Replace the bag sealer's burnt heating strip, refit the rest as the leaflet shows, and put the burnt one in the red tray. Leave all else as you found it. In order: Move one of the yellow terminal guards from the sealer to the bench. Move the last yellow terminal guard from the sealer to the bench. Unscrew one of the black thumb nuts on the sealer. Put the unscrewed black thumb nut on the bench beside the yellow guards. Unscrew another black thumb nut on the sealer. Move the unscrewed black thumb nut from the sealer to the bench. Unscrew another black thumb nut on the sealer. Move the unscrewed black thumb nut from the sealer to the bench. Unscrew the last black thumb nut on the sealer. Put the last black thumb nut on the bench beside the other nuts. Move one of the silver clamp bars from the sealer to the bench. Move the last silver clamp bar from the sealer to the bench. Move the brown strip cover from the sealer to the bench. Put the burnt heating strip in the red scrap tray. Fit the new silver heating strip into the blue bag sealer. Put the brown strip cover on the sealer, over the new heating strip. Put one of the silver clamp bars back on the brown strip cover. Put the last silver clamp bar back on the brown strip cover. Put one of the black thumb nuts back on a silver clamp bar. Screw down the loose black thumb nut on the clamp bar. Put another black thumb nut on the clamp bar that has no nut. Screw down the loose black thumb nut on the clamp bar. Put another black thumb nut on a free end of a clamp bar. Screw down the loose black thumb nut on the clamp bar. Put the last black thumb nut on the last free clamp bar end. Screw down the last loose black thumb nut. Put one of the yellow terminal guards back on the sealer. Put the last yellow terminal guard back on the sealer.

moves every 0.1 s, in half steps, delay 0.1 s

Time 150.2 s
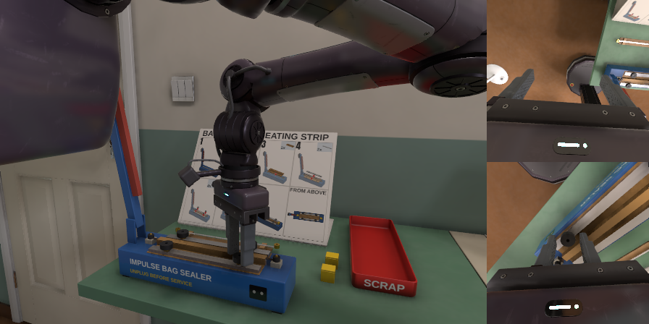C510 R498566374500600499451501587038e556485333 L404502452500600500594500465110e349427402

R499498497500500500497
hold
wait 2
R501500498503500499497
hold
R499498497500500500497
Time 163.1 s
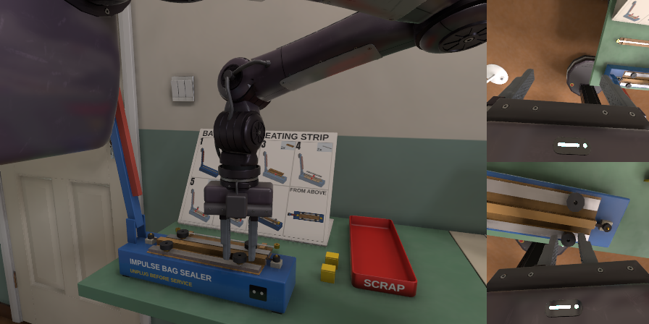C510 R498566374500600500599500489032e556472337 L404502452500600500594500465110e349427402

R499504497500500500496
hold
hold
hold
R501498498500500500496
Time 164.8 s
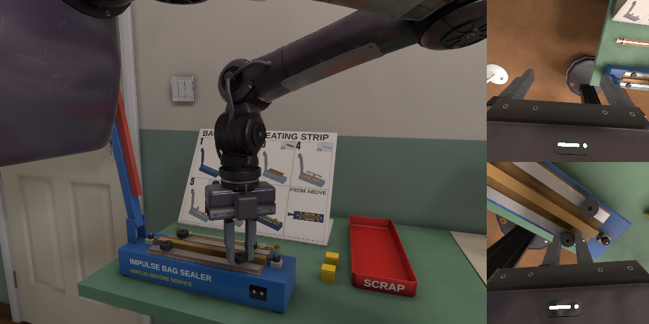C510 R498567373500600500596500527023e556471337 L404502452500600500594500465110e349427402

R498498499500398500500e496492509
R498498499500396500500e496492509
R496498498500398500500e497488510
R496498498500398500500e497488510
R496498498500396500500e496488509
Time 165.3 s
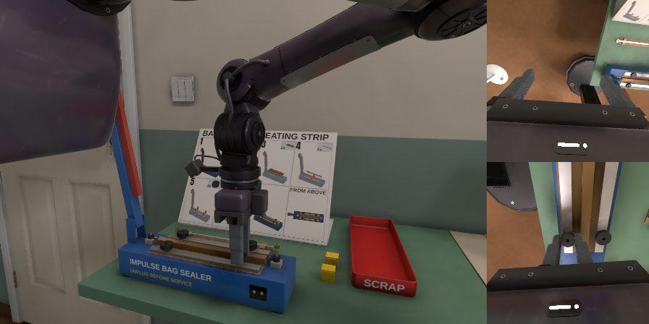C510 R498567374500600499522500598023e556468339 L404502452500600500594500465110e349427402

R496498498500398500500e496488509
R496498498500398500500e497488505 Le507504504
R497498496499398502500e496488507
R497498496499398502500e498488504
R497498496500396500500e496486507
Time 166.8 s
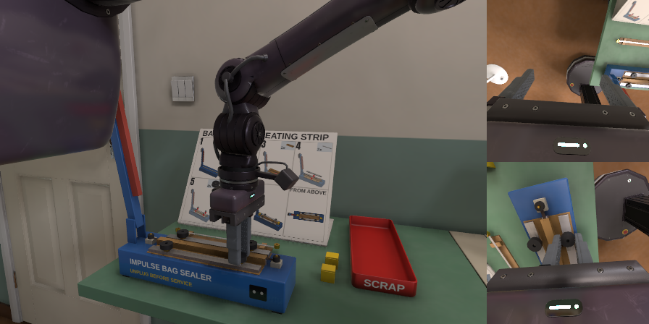C510 R498567374500600501463501407023e554460342 L404502452500600500594500465110e349427402

R499496497500400500500
R501496498500414500500
R501496498500436500500
R501496498500464500500
hold
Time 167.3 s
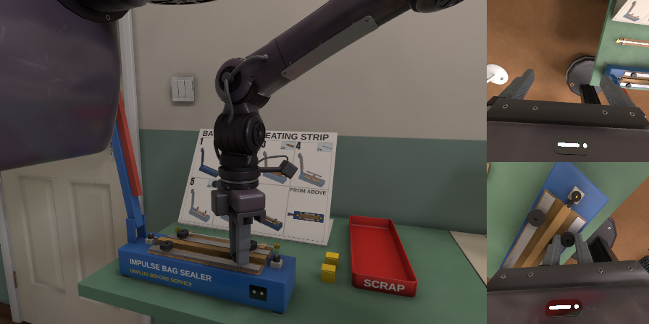C510 R498567373500600500538500408023e554460342 L404502452500600500594500465110e349427401

hold
hold
hold
R499498497500500500500
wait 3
R499498497500500500514
R499498497500500500509
hold
hold
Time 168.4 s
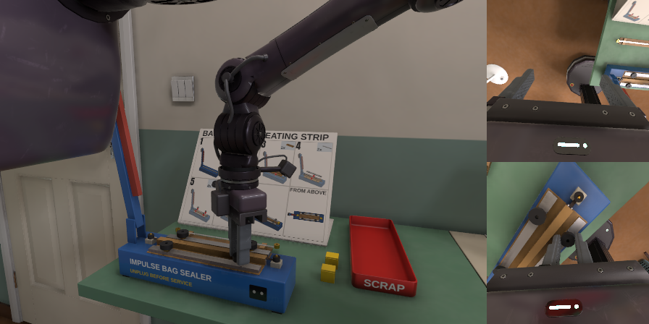C510 R498567373500600500541500409027e554460342 L404502452500600500594500465110e349427401

R501500498
hold
R501498498500510500500
R501496498500534500500
R499496497500560500500
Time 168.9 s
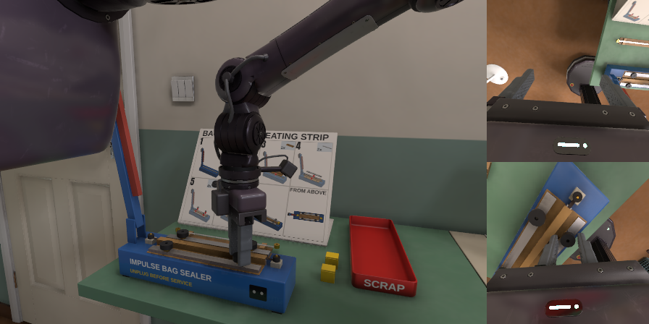C510 R498566373500600500538500407032e554460342 L404502452500600500594500465110e349427401

R499498497500584500500
R501500498500598500500
R500500500500602500500e499510502
R501500498500602500500e499508502
R499498497500602500500e500510500
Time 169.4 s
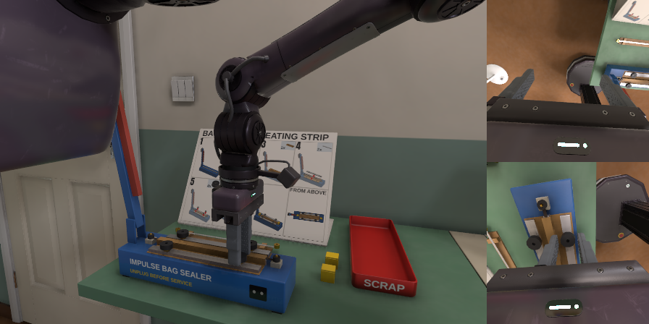C510 R498566374500600500451500413032e555463340 L404502452500600500594500465110e349428401

R499498497500602500500
R501498498500602500500
R501500498501602498500
R499500497501602498500
R499500497500602500500e501506503
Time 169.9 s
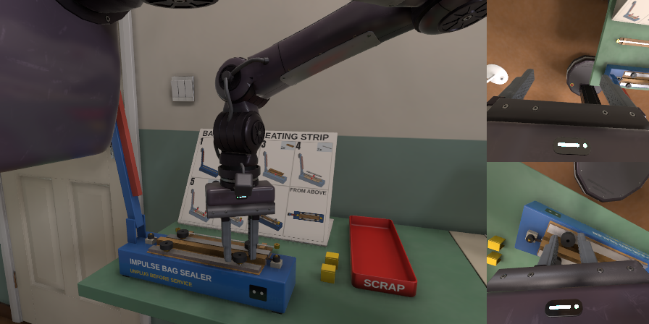C510 R498566374500600500400500493032e555467339 L404502452500600500594500465110e349428401

R499500497500604500500
R499500497500602500500
R501500498500602500500
R503498499500602500500
R501498498500602500500e501506498
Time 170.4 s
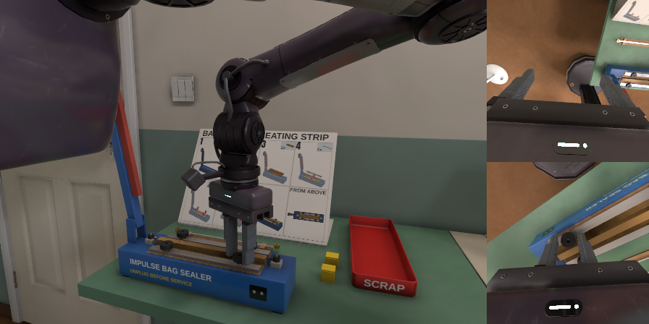C510 R498566374500600500440500580032e556470338 L404502452500600500594500465110e349427401

R499500497500604500500e500504500
R498500499500602500500e499504502
R501500498500602500500e495492506
R499498497500602500500e498494504
R498498499500604500500e499502502
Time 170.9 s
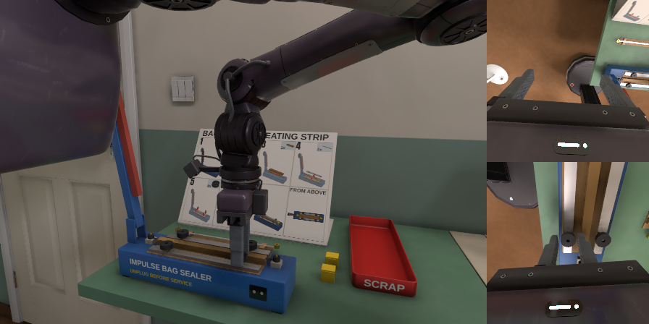C510 R498567374500600500524500597032e556470338 L404502452500600500594500465110e349428401

R499500497500604500500
R501500498500602500500
R501498498500602500500e501504498
R501498498500596500500e497490505
R499498497500580500500e497490505
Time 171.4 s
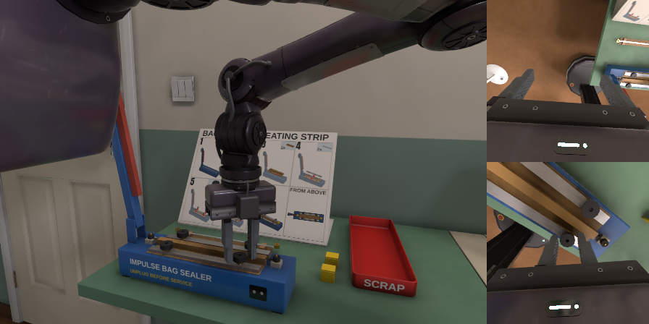C510 R498566374500600500597500523032e556472337 L404502452500600500594500465110e349428401

R499500497500556500500
R499500497500528500500
hold
hold
R500498500
R499500502500498500496
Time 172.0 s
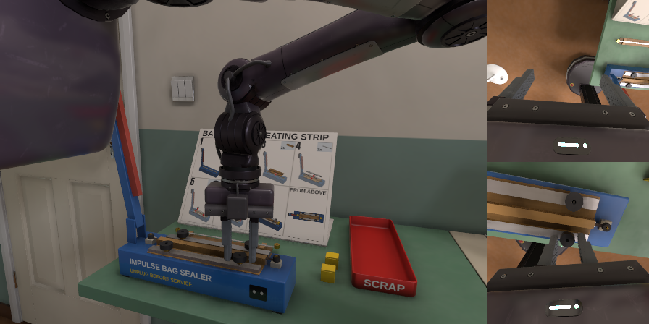C510 R498566373500600500599500488032e556471337 L404502452500600500594500465110e349427401

R500500500
hold
R501498498500500500496
hold
R501498498500500500496
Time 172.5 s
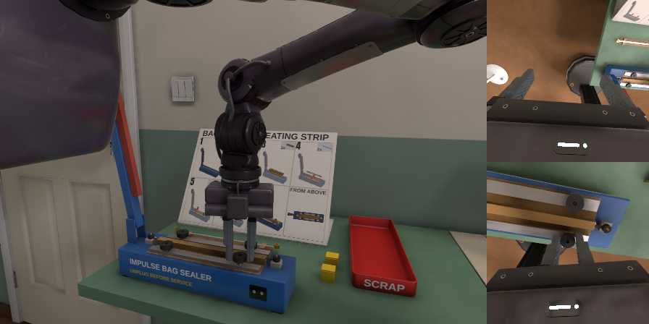C510 R498567374500600500599500489025e556471337 L404502452500600500594500465110e349427401

hold
R501498498500500500496
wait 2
R501498498502474501500
R501498498502444501500
R501498498500422500500
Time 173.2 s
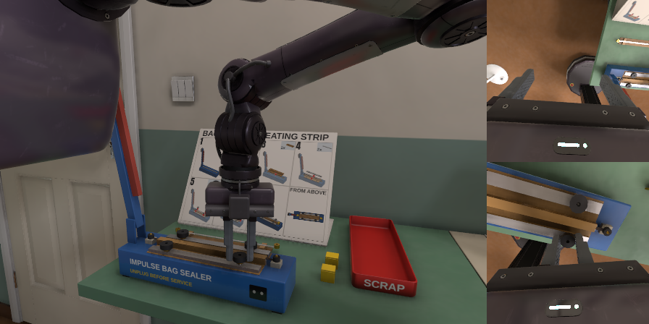C510 R498567374499600500600501503024e556471337 L404502452500600500594500465110e349427401

R501498498501406498500e496486512
R501498498501398498500e496484512
R502498496500398500500e498486508
R502500496500398500500e498488508
R503500499500398500500e496490509
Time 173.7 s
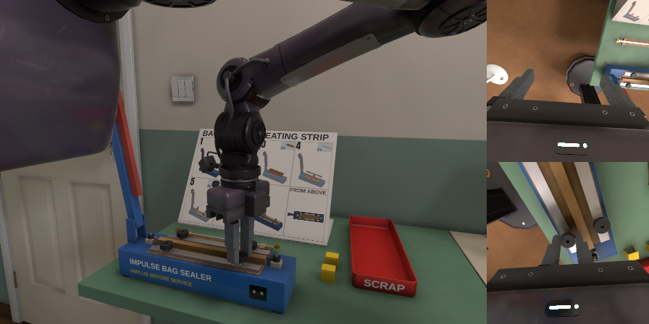C510 R498566374500600500558501582024e556468339 L404502452500600500594500465110e349427401

R503498499500398500500e496488509
R503498499501398498500e496488509
R503498499501398498500e495488511
R503498499500398500500e496488507
R503498499502398501500e496486504
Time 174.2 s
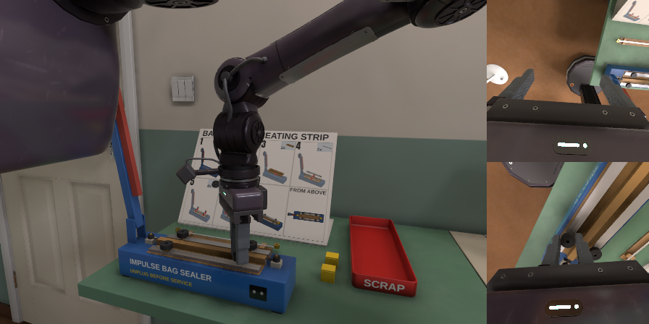C510 R498566374500600499472501596024e555465340 L403502452500600500594500465110e349428401

R503500499503398499500e498488504
R503498499503398499500e495488506
R502498501500398500500e493484510
R502500501500398500500e494488508
R502498501502398501500e499492502
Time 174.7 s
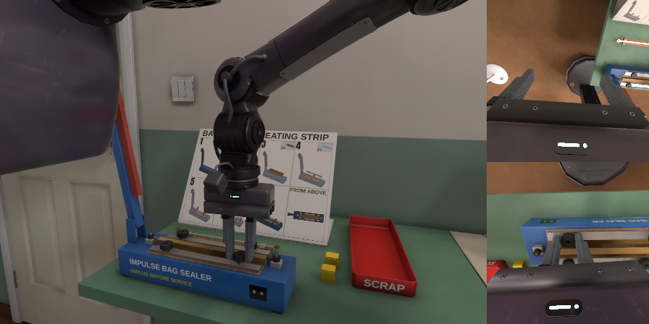C510 R498566374500600499402500520024e554461342 L403502452500600500594500465110e349428401

R502498501503398499500e504506497
R502498501503398499500
R500500500500398500500
R500498500500398500500e500500500
R500498500502398501500e503506495
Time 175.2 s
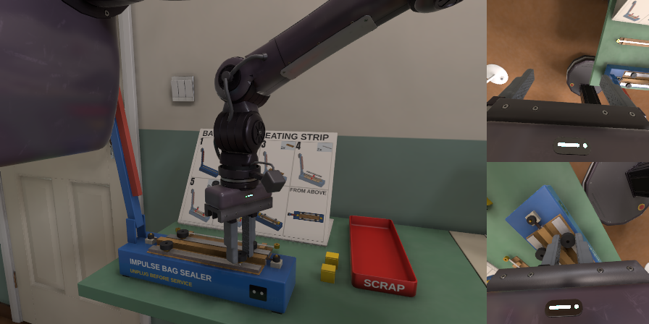C510 R498566374500600500430500429024e554460342 L404502452500600500594500465110e349427402

R501498498502398501500e499500497
R501498498500398500500
R500498500500400500500e500506500
R500498500500416500500e504510497
R501500498500436500500
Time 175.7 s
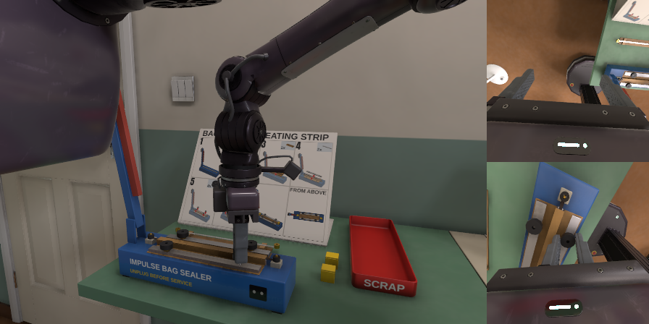C510 R498566374500600500510500401024e554460341 L404502452500600500594500465110e349428401

R501500498500464500500
R501498498501488498500
hold
hold
hold
R501496498
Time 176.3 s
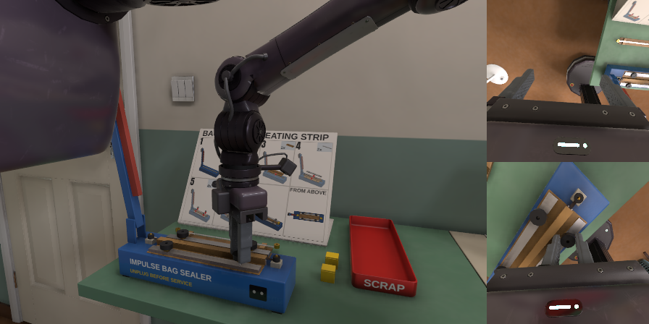C510 R498566374500600500540500408024e554461341 L404502452500600500594500465110e349427401

R501494498
hold
hold
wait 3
R501494498
R501490498
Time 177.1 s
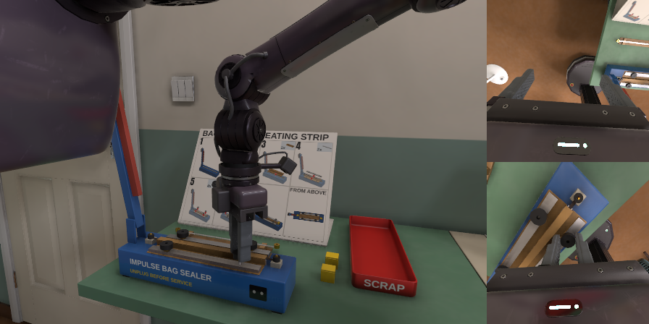C510 R498565374500600500540500408024e554460341 L404502452500600500594500465110e349427401

R501488498
R499488497
R498488499
R498490499
R499494497
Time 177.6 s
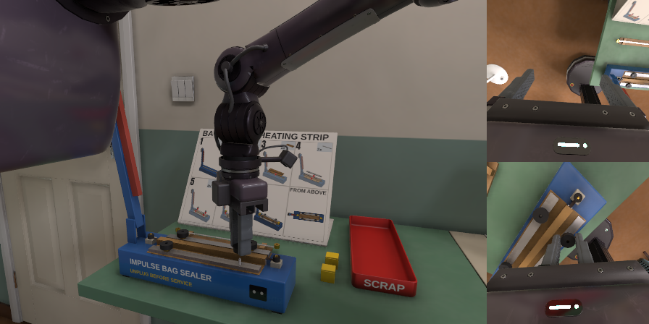C510 R498562374500600500540500408024e554459340 L404502452500600500594500465110e349427401

hold
R499498497
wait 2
R501498498500504500500
R504496500502512501500
R507494504502522501500
